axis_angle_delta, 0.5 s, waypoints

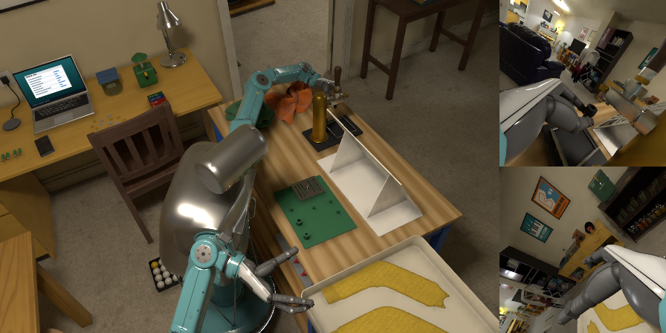R 408 -358 409, 93 37 0, 35 -89 -29, 96, tips 15 -12 123, 21 106 124, 4 106 125. L 463 599 135, 26 -91 -32, -96 -27 -1, 2, tips 16 -34 124, 16 -57 125, 6 -45 63. Base. Camera 461 -762 1223, -20 65 -73, 98 18 -11

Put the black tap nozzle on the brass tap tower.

right position: 0.0 0.0 0.0
left position: 1.0 -0.6 0.1; rotation: 0.02 0.02 -1.00 6.7; gripper: 0.0; thumb: 0.2 -1.4 -0.4; index: 0.2 1.4 -0.5; middle: 0.0 0.0 0.0
base: 0.0 0.0 0.0
